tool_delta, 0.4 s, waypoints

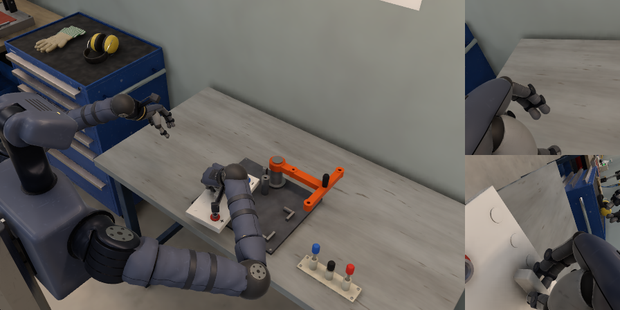R -60 1076 1061, 22 88 42, -86 -2 51, 8, tips 16 29 124, 24 52 124, 6 52 125, -10 42 56, -22 42 51. L -239 988 1269, 45 89 -6, -13 0 -99, 42, tips 15 -18 124, 23 -75 125, 6 -76 125, -10 -40 66, -21 -39 60. Base. Camera 1172, -1 66 75, 100 1 0

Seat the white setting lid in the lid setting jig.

R507500489501500500492t504541479i494481490m499480487r500502499l500500500 L501501500t500501500i500500500m499500500r500500498l501500500 B500500500
